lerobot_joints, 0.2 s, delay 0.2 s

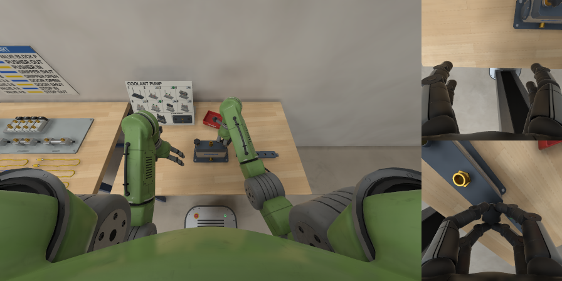R joints -17 -18 76 51 53 -139 110, 471 -81 186, -1 -1 -100, 77 -64 0, 9, tips 20 -11 145, 18 14 146, -18 4 144, -18 -6 146. L joints 0 -65 96 87 105 165 -166, 334 198 263, 0 0 -100, 0 -100 0, 126, tips 18 74 147, 18 -74 147, -18 -74 147, -18 74 147. Torso joints 832. Base. Head 0 60. Camera 98 -1 842, 50 0 -87, 0 -100 0
{"right_j1.pos": -16.9, "right_j2.pos": -18.4, "right_j3.pos": 75.9, "right_j4.pos": 50.6, "right_j5.pos": 52.9, "right_j6.pos": -139.1, "right_j7.pos": 110.0, "right_grip.pos": 7, "right_thumb_x.pos": 20.2, "right_thumb_y.pos": -11.4, "right_thumb_z.pos": 144.7, "right_index_x.pos": 18.4, "right_index_y.pos": 14.1, "right_index_z.pos": 145.8, "right_middle_x.pos": -18.4, "right_middle_y.pos": 4.3, "right_middle_z.pos": 144.3, "right_ring_x.pos": -18.4, "right_ring_y.pos": -6.4, "right_ring_z.pos": 146.1, "left_j1.pos": 0.3, "left_j2.pos": -64.6, "left_j3.pos": 96.3, "left_j4.pos": 86.6, "left_j5.pos": 104.7, "left_j6.pos": 165.0, "left_j7.pos": -165.6, "left_grip.pos": 100, "left_thumb_x.pos": 18.4, "left_thumb_y.pos": 74.0, "left_thumb_z.pos": 146.6, "left_index_x.pos": 18.4, "left_index_y.pos": -74.1, "left_index_z.pos": 146.5, "left_middle_x.pos": -18.4, "left_middle_y.pos": -74.1, "left_middle_z.pos": 146.5, "left_ring_x.pos": -18.4, "left_ring_y.pos": 74.1, "left_ring_z.pos": 146.5, "t1.pos": 831.5, "forward.pos": 0.0, "left.pos": 0.0, "turn_left.pos": 0.0, "pan.pos": -0.1, "tilt.pos": 59.9}

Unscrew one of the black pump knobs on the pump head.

{"right_j1.pos": -17.1, "right_j2.pos": -15.6, "right_j3.pos": 69.1, "right_j4.pos": 57.8, "right_j5.pos": 57.0, "right_j6.pos": -144.6, "right_j7.pos": 67.6, "right_grip.pos": 0, "right_thumb_x.pos": 18.2, "right_thumb_y.pos": -2.8, "right_thumb_z.pos": 141.7, "right_index_x.pos": 18.4, "right_index_y.pos": -1.6, "right_index_z.pos": 139.7, "right_middle_x.pos": -18.4, "right_middle_y.pos": -8.3, "right_middle_z.pos": 139.2, "right_ring_x.pos": -18.4, "right_ring_y.pos": 9.6, "right_ring_z.pos": 138.2, "left_j1.pos": 0.4, "left_j2.pos": -64.8, "left_j3.pos": 96.1, "left_j4.pos": 87.0, "left_j5.pos": 104.8, "left_j6.pos": 165.0, "left_j7.pos": -165.7, "left_grip.pos": 100, "left_thumb_x.pos": 18.4, "left_thumb_y.pos": 74.0, "left_thumb_z.pos": 146.6, "left_index_x.pos": 18.4, "left_index_y.pos": -74.1, "left_index_z.pos": 146.5, "left_middle_x.pos": -18.4, "left_middle_y.pos": -74.1, "left_middle_z.pos": 146.5, "left_ring_x.pos": -18.4, "left_ring_y.pos": 74.1, "left_ring_z.pos": 146.5, "t1.pos": 831.7, "forward.pos": 0.1, "left.pos": 0.0, "turn_left.pos": 0.0, "pan.pos": 0.0, "tilt.pos": 59.8}
